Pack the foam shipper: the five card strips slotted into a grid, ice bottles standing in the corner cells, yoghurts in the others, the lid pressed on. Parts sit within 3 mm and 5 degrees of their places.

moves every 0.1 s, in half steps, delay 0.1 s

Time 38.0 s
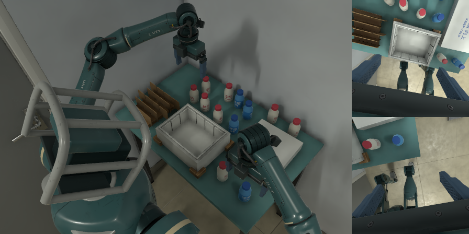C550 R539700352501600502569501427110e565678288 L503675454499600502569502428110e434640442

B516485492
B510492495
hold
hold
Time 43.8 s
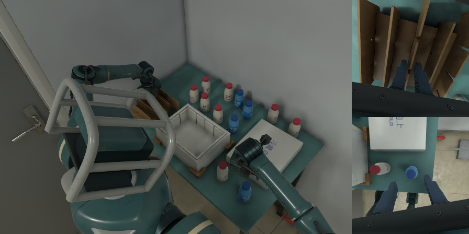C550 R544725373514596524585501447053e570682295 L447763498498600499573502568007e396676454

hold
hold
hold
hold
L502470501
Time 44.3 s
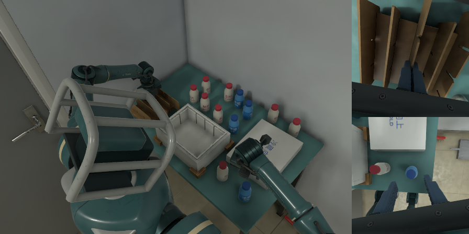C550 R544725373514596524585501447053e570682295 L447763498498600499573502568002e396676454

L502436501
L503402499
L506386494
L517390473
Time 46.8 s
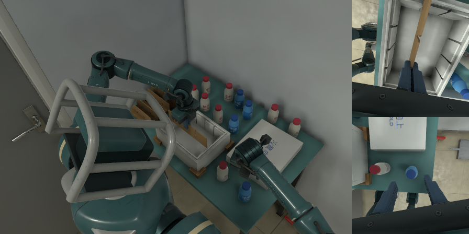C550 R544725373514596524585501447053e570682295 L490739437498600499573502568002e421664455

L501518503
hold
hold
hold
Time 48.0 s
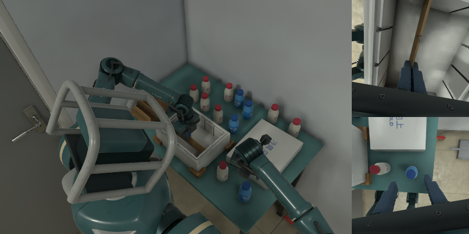C550 R544725373514596524585501447053e571682295 L490759437498600499573502568002e425672455

L500516500
hold
hold
hold
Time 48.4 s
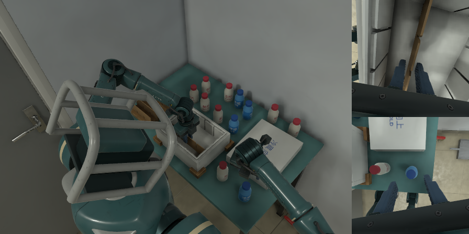C550 R544725373514596524585501447053e571682295 L490761437498600499573502568020e425673455

hold
L498474499
L497444501
L496416511
L492410530500500500514
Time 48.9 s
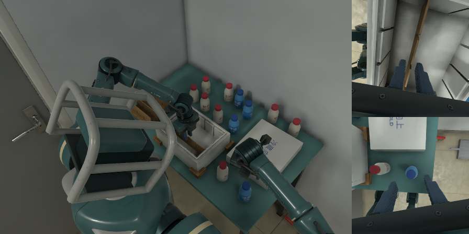C550 R544725373514596524585501447053e571682295 L489751438498600500573502568020e422669455

L483440564e462472499
L472482596
L467504617
L466510619
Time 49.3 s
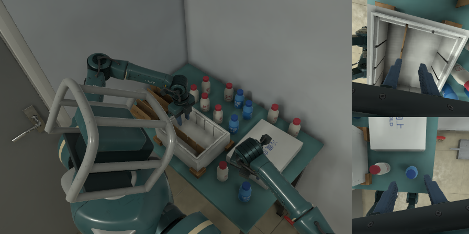C550 R544725373514596524585501447053e570682295 L486743452498600499573502568034e415665455

L465510620
L461516620
L459518624
L461516620
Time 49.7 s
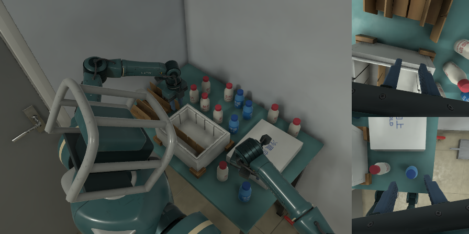C550 R543725373514596524585500447053e570682295 L477747481498600499573502568034e410670456

L468512603
L477510583e521510500
L485506560e521506500
L489504544e519502499
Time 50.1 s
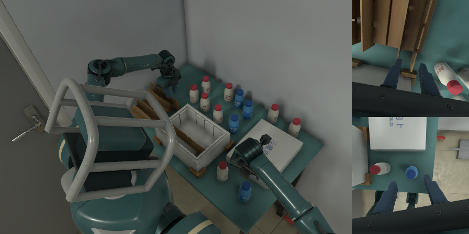C550 R544725373514596524585500447053e570682295 L472749499498600499573502568034e414673456

L496502523e513504501
L500500509
hold
hold
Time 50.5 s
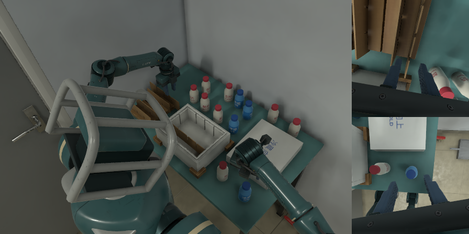C550 R544725373514596524585500447053e570682295 L471749502498600499574502568034e416674456

L485510515502500501488
L467518530
L457526540500500500500
L459530541
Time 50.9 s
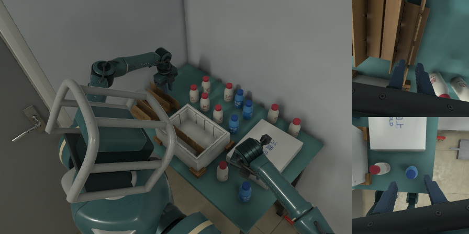C550 R544725373514596524585501447053e570682295 L467751506498600500574502568022e416675456

L470540529
L484548516
L495544509
L497534505500500500478
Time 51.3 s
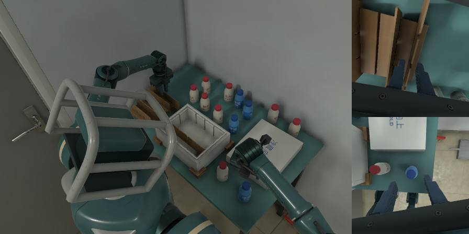C550 R544725373514596524585500447053e570682295 L462761511498600499574502568022e418682456

L501518503
hold
hold
hold
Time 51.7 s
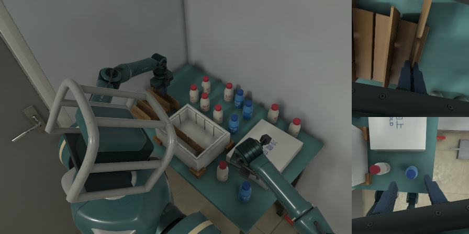C550 R544725373514596524585501447053e570682295 L462763512498600499574502568003e420683456

hold
L500500500
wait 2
L498468499
L498432499
L498396499
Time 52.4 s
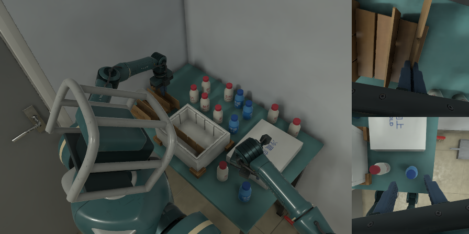C550 R544725373514596524585500447053e570682295 L462759512498600500574502568002e419682456

R500500500 L501384494500500500500
L516390472
L532410442e472448496
L553446413e478462495
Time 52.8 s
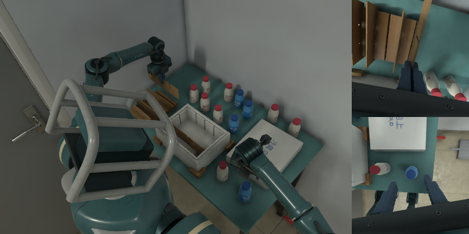C550 R544725373514596524585500447053e570682295 L465735506498600500574501568002e410668456

L568478394e495474497
L572502387
L570510386
L568506382
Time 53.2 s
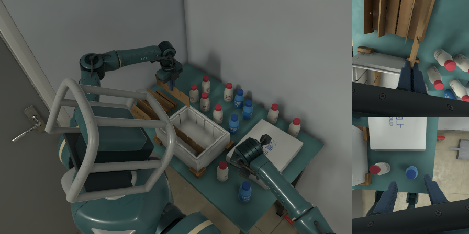C550 R544725373514596524585501447053e570682295 L478733483498600501574501568002e410665455

L569498380
L571496384e547484498
L572502391e559482496
L563506402
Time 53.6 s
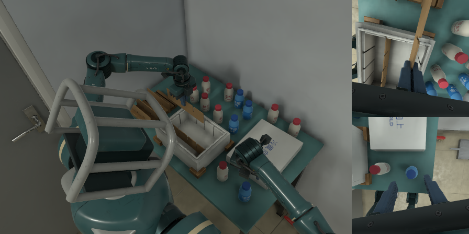C550 R544725373514596524585500447053e570682295 L493733459498600500574501568002e420662455

L552510419
L533520445
L517526473
L505520491
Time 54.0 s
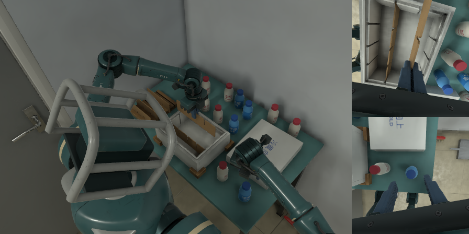C550 R544725373514596524585500447053e570682295 L500736447498600500574501568002e428662454

hold
hold
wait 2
L499510502
L499520502
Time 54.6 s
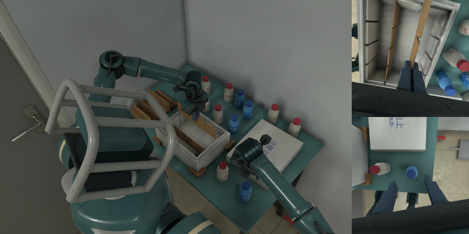C550 R544725373514596524585501447053e570682295 L500737447498600500574501568002e428663454

L499528502
L500526500
L500516500
hold
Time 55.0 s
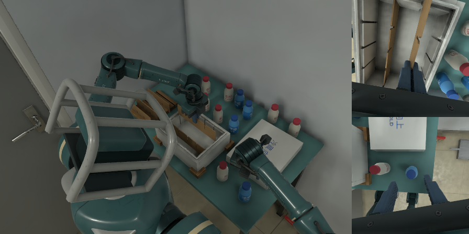C550 R544725373514596524585500447053e570682295 L500742447498600500574502568002e429665454

hold
hold
L498522499
L498544499
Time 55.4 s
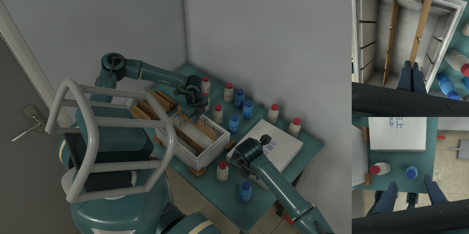C550 R544725373514596524585501447053e570682295 L500744447498600500574501568002e429666454

L500560500
L500560500
L500552500
L500540500
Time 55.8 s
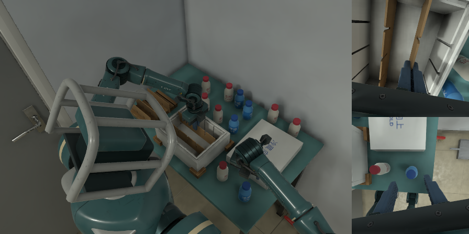C550 R544725373514596524585500447053e570682295 L500755447498600500574502568002e431671454

L501530503
L500522500500500500518
L500514500
hold
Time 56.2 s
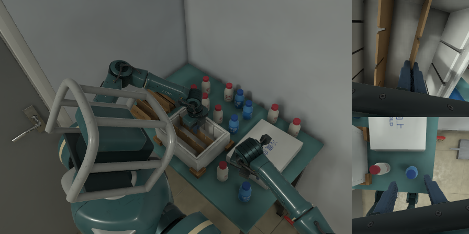C550 R544725373514596524585500447053e570682295 L500761447498600500574502568012e432675454

hold
hold
hold
L499472497e496478500
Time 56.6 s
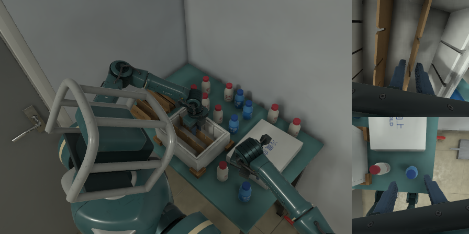C550 R544725373514596524585501447053e570682295 L500761447498600500574502568020e433675454

L497444496
L491414500
L478406506500500500514
L448436524
